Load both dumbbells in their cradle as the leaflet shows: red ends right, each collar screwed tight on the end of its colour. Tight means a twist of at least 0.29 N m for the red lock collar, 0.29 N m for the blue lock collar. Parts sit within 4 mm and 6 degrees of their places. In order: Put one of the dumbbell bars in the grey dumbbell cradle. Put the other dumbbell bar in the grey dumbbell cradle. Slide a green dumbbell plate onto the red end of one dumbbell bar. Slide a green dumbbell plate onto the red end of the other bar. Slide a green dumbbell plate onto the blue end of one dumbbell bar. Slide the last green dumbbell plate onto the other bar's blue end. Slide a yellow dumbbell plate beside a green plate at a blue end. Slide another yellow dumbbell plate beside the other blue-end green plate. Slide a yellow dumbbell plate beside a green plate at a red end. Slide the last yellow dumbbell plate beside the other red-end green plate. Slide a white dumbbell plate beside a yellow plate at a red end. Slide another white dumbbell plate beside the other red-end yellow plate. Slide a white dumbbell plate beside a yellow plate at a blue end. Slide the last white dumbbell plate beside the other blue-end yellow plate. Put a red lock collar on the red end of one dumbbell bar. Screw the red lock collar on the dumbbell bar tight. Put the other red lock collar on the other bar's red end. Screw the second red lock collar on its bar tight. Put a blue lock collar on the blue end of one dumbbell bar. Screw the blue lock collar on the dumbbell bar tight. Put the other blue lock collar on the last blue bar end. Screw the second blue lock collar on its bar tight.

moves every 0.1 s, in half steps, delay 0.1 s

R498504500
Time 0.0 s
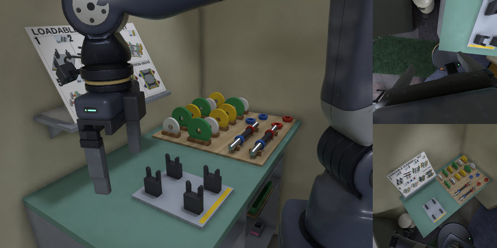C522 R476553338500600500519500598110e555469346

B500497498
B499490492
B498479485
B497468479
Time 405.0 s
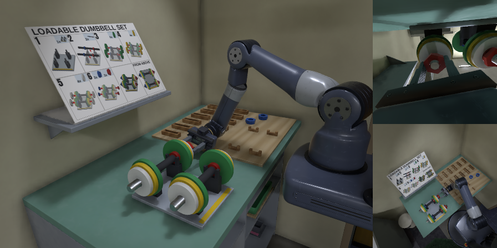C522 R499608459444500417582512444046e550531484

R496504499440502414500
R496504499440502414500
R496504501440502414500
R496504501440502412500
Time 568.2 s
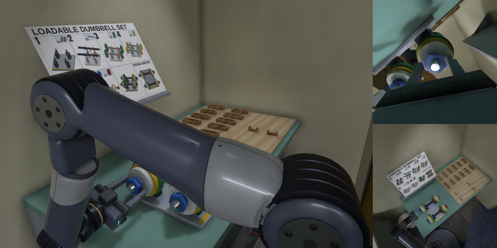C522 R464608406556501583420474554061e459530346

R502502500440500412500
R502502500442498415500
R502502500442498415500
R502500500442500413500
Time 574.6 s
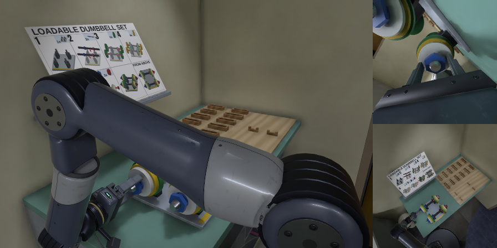C522 R464608406555500583466591522061e459529347

R502502500440500412500
R502500500455500433500
R502500500478500468500
hold
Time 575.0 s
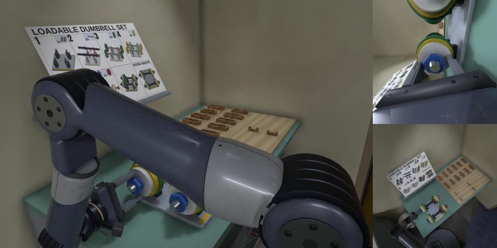C522 R464608406556500583525595483061e459530347

hold
R502502498500500500460
R502502498500500500460
R502502500500500500460
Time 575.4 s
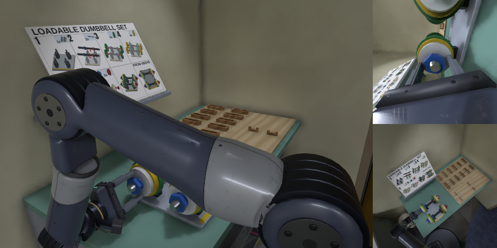C522 R464608406556500583528594481061e459529347

R502502500500500500460
R502502500500500500490
R502502500500500502490
R502502500500500502490
R502502500500500500500
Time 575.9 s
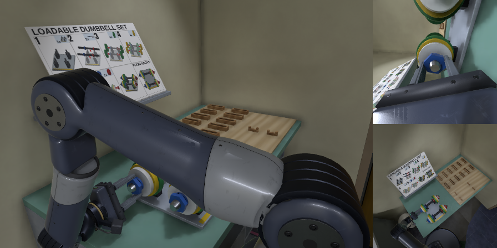C522 R464608406556500583528594481046e459529347

hold
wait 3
R502502500525500536500
R502502500548500572500
R502502500558500587500
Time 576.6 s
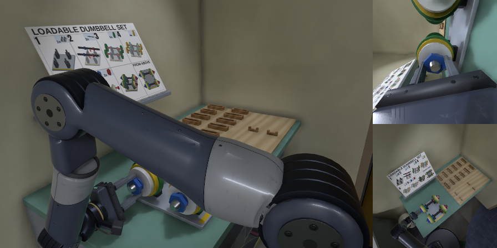C522 R464608406556500583518598487046e459529347

R502502500558500587500
R502502500558500587500
R502500500558500587500
R502500500558502587500
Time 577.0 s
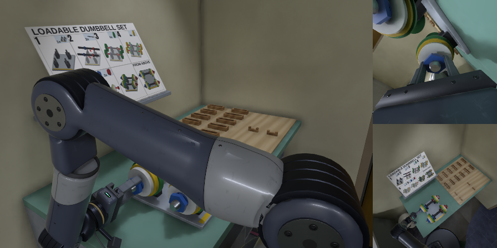C522 R464608406555500583456585529046e459530347

R502500500558502587500
R502500500559500590500
R504498501558500587500
R504498501558502587500
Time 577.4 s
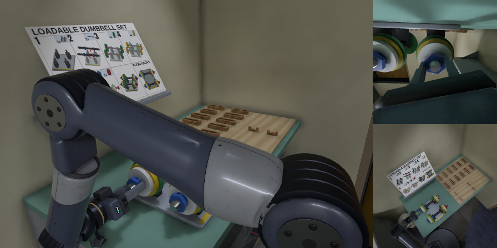C522 R464608407555500583419522554046e459530347

R504498501558502587500
R504498501558502587500
R504498499558502587500
R504498499558502587500
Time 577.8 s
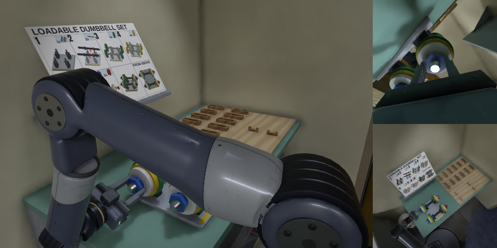C522 R464608407555501583430447547046e459529347

R504500499555502581500
R506500499533502549500
R506500499511502518500
hold
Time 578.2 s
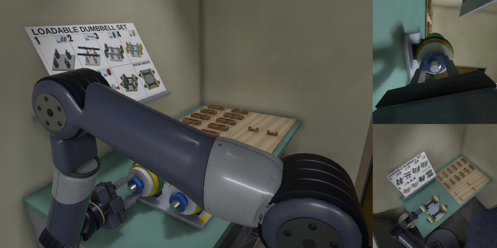C522 R464608407555500584470407520046e459529347

hold
R502502500500500500500
hold
hold
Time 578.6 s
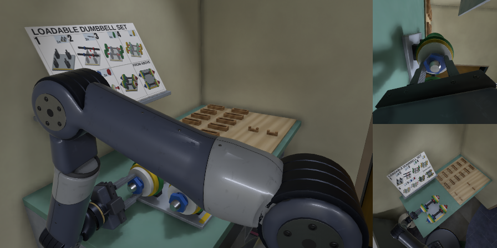C522 R464608407555500584472406519046e459529347

hold
R502502500500500500515
hold
hold
hold
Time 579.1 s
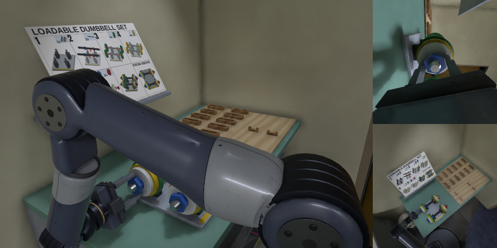C522 R464608407555500584472406519057e459530347

R502500498498500498500
R504500499480502471500
R504500499457502437500
R504500499444500417500
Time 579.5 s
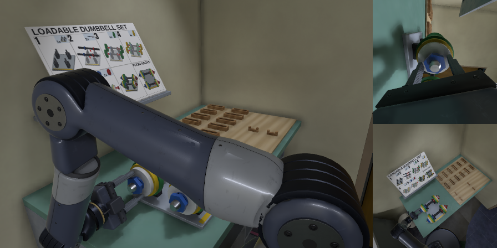C522 R464608407555500584469407521061e459530347

R504500499442500413500
R502502500442500413500
R502502500442500415500
R502502500442498415500
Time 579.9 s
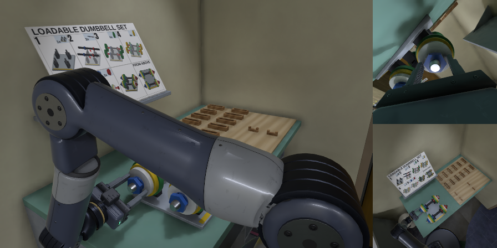C522 R465608407556500583422465552061e459529347

R502502500442498415500
R502502500442500413500
R502502500442500413500
R502500500442500413500
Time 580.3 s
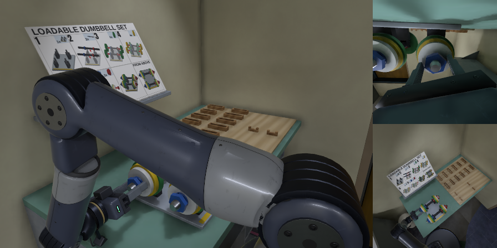C522 R465608407556501583424541551061e459529347

R502500500442498415500
R502502500442498415500
R502500500442500413500
R502500500442500413500
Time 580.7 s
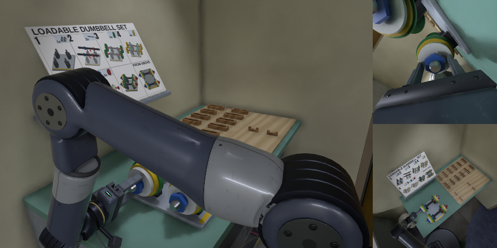C522 R465608407555501583470594519061e459529347

R502502500442500415500
R502502500462500444500
R502502500485500478500
hold
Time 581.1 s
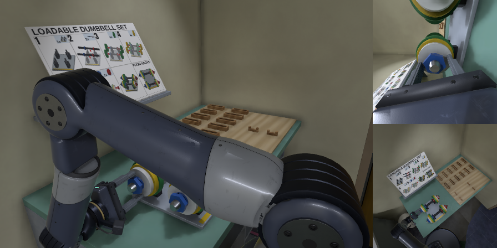C522 R465608407556500583526595482061e459530347

R502500500500500500460
R502500500500500502460
R502502500500500502460
R502502498500500500460
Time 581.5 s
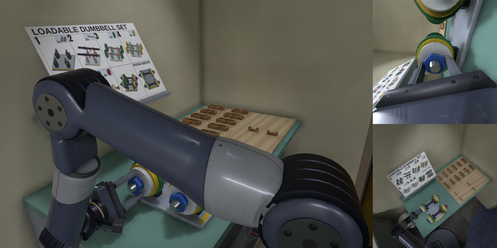C522 R465608407556500583528594481048e459529347

R502502498500500500490
R502502498500500500490
R502502500500500500490
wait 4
R502502500525500536500
R502502500550500572500
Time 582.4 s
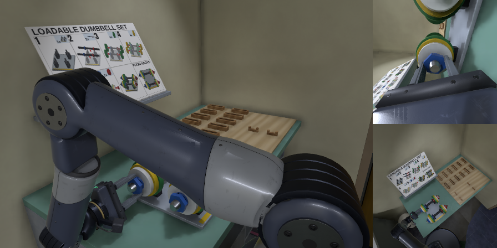C522 R465608407556501583528594480046e459529347

R502502500558500585500
R502502500560500588500
R502502500558500587500
R502500500560500588500
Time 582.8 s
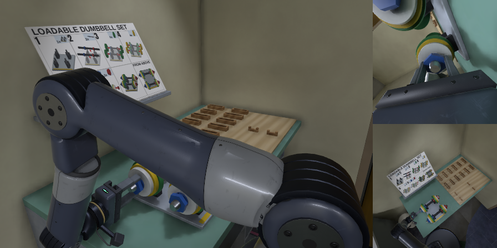C522 R465608407556501583478597514046e459529347

R502500500558502587500
R502500500558502587500
R502500500558502587500
R502500498558502587500
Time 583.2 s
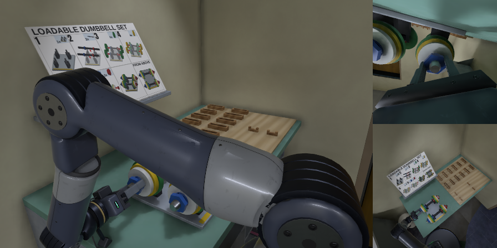C522 R465608407555501583424541550046e459529348

R504500499560502588500
R504500499560502588500
R504500499558502587500
R504500499558502585500
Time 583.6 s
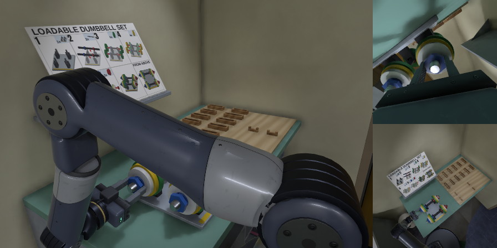C522 R465608407555501583422464552046e459529348

R504500499558502587500
R504500499553502581500
R504500499535502552500
hold
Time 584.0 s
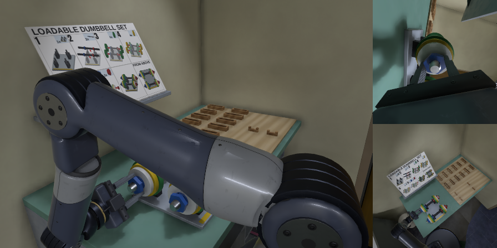C522 R465608408555500584464410524046e459529348

R505500497501502504500
hold
hold
R505500497500502502500
R505500497501502504500
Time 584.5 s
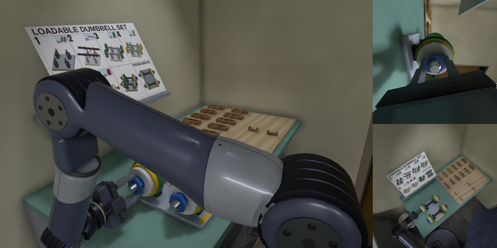C522 R465608408555500584472406518046e459529348

R505500497503502507500
R505500497503502507500
R505500497503502507500
R504500499503502507500
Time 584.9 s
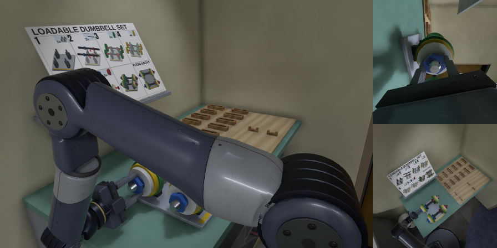C522 R465608408555500584475404516046e459529348

R505500497503502507500
R505500497503502507500
R505500497503502507500
R505500497503502507500
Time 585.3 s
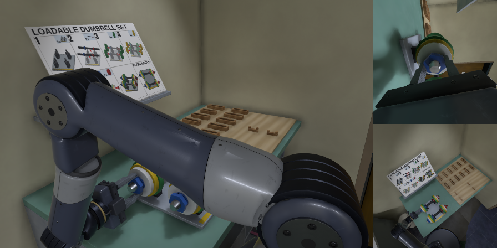C522 R465608408555500584480403513046e459529348

R505500497503502507500
R505500497505502509500
hold
R505502497503502505500
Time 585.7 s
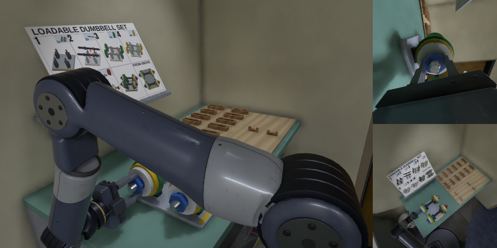C522 R465608408555500583484402511046e460529348

R505502497503502505500
R502502500500500500500
hold
hold
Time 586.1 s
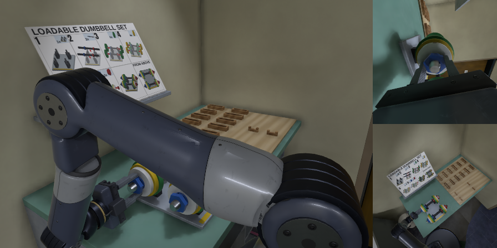C522 R465608408555500583485402510046e459529348

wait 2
R502500500502500502500
R502500500503500505500
R502502500503500507500
R502502500505500507500
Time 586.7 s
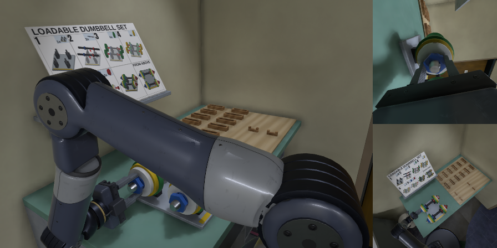C522 R465608408555500583485402510046e460529348

R502502500505500509500
R502502500498500500500
hold
hold
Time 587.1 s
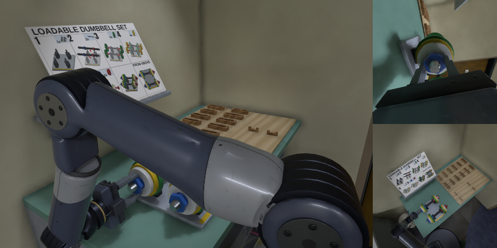C522 R465608408555500583486401510046e460529348

hold
hold
R502502500500500500524
hold
hold
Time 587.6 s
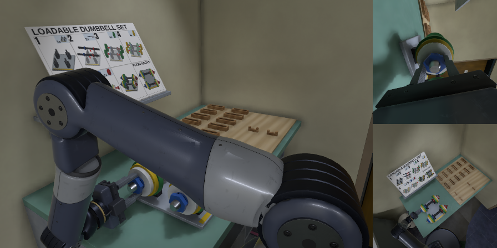C522 R465608408555500583485402510047e459530348

hold
hold
hold
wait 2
R501500496
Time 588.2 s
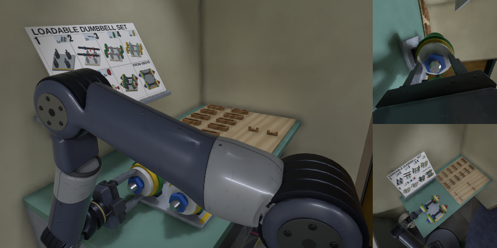C522 R465608408555500583485402510070e459530348

R499500494
R497500491
R494500487
R489498480
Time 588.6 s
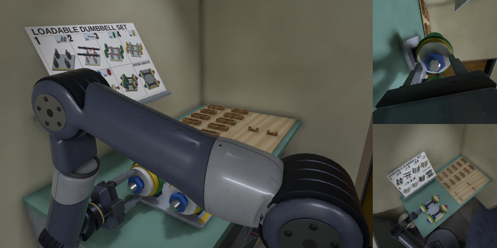C522 R464608406555500583485402510070e459529347

R486494474500500502503
R484488469
R485482467496500501510
R487474466494500501500
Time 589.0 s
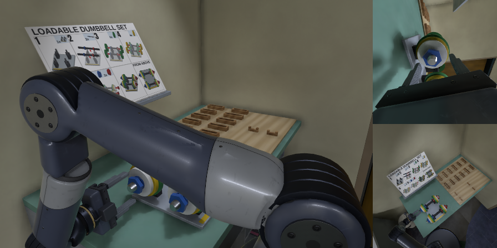C522 R461606401555501584486402510073e458528342

R489468464492502501507
R491462464490502502500
R495456465487500504505
R499456465483500504500
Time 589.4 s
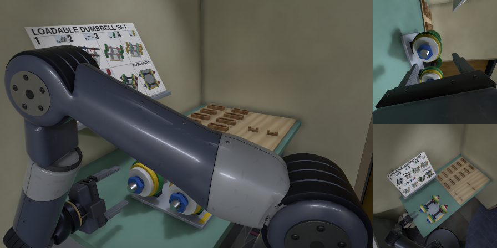C522 R457598393555508583487402518091e460520336

R501458464479500505503
R502458462477498505500
R504460460477498505500
R506462462477498507500
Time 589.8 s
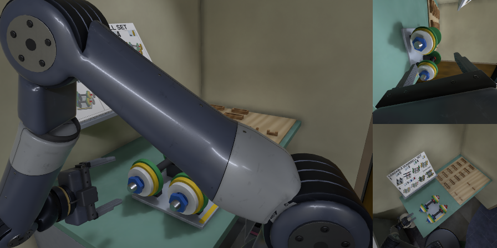C522 R457588384554522581490406533096e467505330

R505468464477500507504
R504480470481500505500
R504486476485500504500
R505492482490500502500
